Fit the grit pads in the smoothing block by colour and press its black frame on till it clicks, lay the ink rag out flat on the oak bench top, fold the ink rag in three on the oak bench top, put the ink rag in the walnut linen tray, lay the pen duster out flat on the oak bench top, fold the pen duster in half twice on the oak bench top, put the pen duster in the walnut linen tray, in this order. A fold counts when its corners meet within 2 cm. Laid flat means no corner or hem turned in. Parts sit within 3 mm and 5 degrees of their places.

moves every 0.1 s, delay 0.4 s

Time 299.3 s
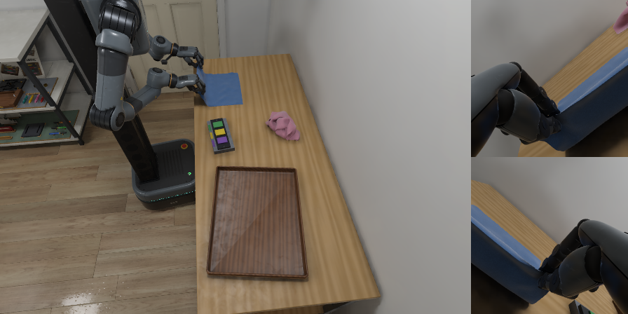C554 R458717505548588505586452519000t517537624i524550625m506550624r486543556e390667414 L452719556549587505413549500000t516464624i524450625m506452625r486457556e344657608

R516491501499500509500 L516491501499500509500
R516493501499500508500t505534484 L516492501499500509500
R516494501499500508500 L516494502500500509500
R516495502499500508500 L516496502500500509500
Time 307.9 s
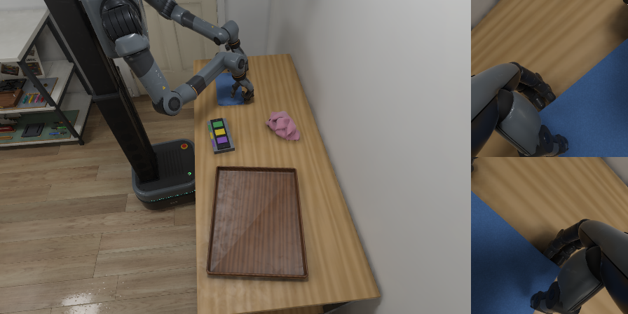C554 R503730509463593495590537522053t517512624i527581624m506581624r487540567e434679443 L497731560464593495407464501052t517487624i527419625m506419625r487460567e412666603

R502499500 L502499500e505497502
R503499500 L503499500
R504498500 L505498500
R505496500 L505496500
R505494501 L505493501
R503491501 L504491501
R501487500 L501487500
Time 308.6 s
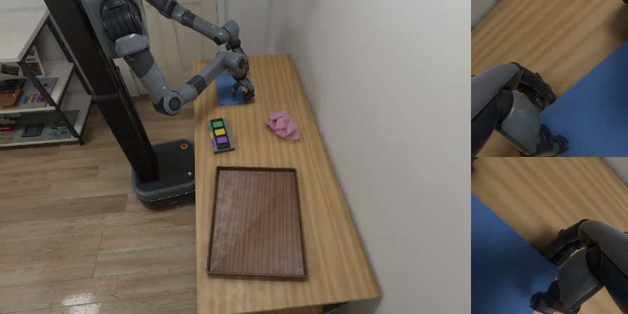C554 R504730509463593495590537521052t517512624i527581624m506581624r487540567e434679444 L498731560464593495407464501052t517487624i527419625m506419625r487460567e413665603

R498483499 L498483500
R491482499500501497500 L490481499501500498500
R483481498500501495500 L482481499501499495500
R477485498500501493500 L477485499501499493500
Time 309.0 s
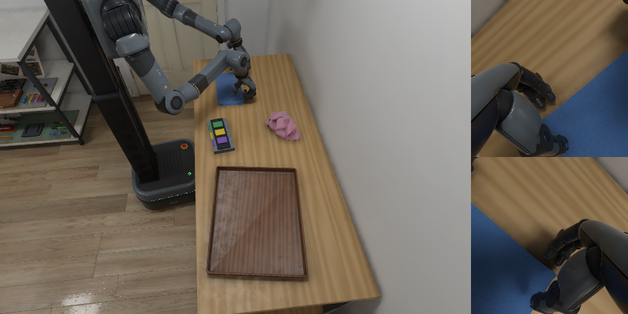C554 R506727510463593495590537521052t517512624i527581624m506581624r487540567e436678444 L500728561464593495407464501052t517487624i527419625m506419625r487460567e415665603

R476490498500501493500 L476490499501499493500
R477495498500501494500 L476495498501499494500
R478498498500501494500 L477498498501499494500
R478499498500501494500 L478499498501499495500
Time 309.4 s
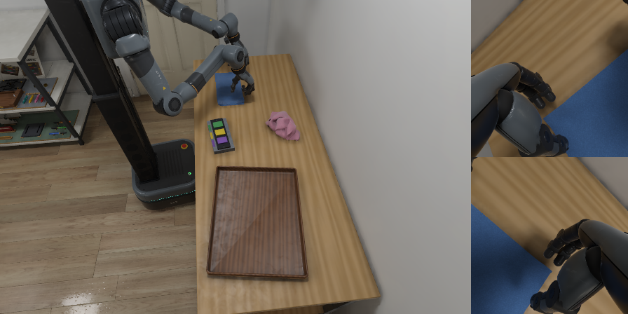C554 R502720509467594496592533521052t517512624i527581624m506581624r487540567e433679442 L496720560468595495405468501052t517487624i527419625m506419625r487460567e411664607

R478499498500501495500 L479499499501499495500
R480499498500501495500e483498488 L480499499501499495500
R482499498500501495500 L481500499501499496500
R484500498500501496500 L483501498501499496500
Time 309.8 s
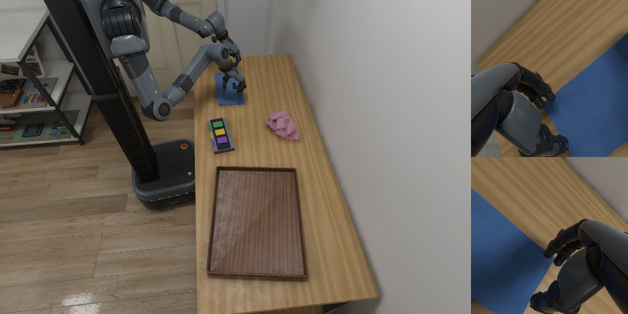C554 R493717508477597496595523519052t517512624i527581624m506581624r487540567e423680437 L487717559478598497402478499052t517487624i527419625m506419625r487460567e399666611

R485501499500501497500 L485501499501500497500
R488501500500500498500 L487500500500500497500
R490500500500500498500 L489500499
R493500500 L493500499500500499500
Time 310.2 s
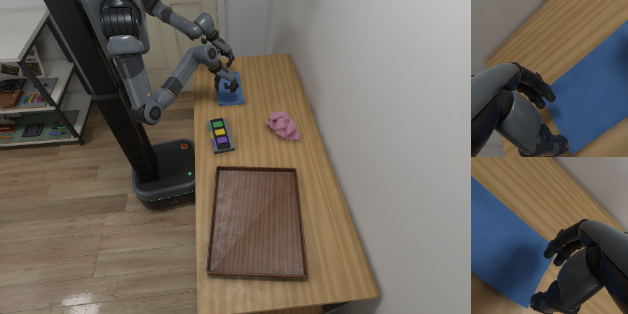C554 R484716507485599497597515518052t517512624i527581624m506581624r487540567e415679432 L478717559486599498401486497052t517487624i527419625m506419625r487460567e389666612

R496501499500500499500 L496500500501500499500
hold
R500500500
hold
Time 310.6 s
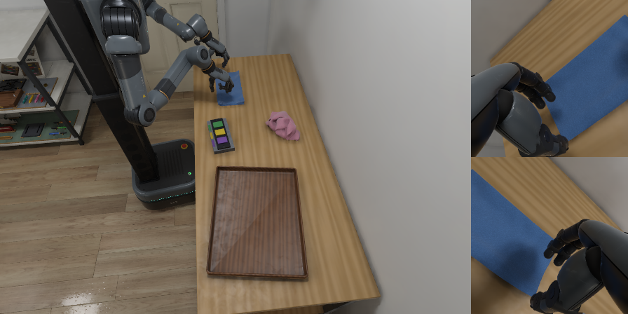C554 R479716507489599497598511517052t517512624i527581624m506581624r487540567e410679430 L473717558490599498401490496052t517487624i527419625m506419625r487460567e382666613

hold
R501500500 L501500500
R502500500 L503500500500499501500
R507500500500499501500 L507500501
R512500499500498502500 L512501502500499502500e512499500
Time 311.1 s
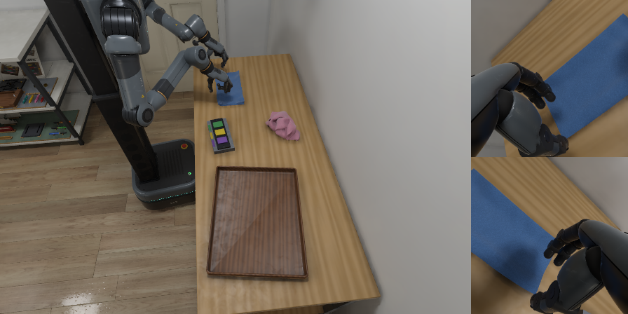C554 R478716507490599497598510517052t517512624i527581624m506581624r487540567e409678429 L472717558491600499400491496052t517487624i527419625m506419625r487460567e381666613

R518502499499497503500 L517502502499499503500
R521504499499496503500 L521503503499499503500
R523506499499496503500 L522506503500498503500
R522508499499495504500 L522508503500498503500
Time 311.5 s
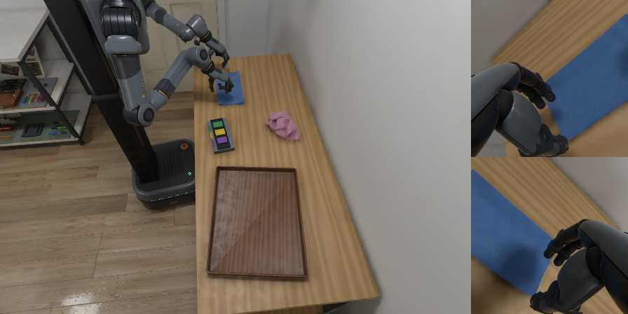C554 R480716507489599497598511518052t517512624i527581624m506581624r487540567e410679429 L474717559490599499401490495052t517487624i527419625m506419625r487460567e383666613

R520509499499495504500 L520509503500498504500
R519511498499496503500 L519510503500498504500
R518513498499496503500 L518513502500498504500
R516515499499495504500 L516515502499498503500
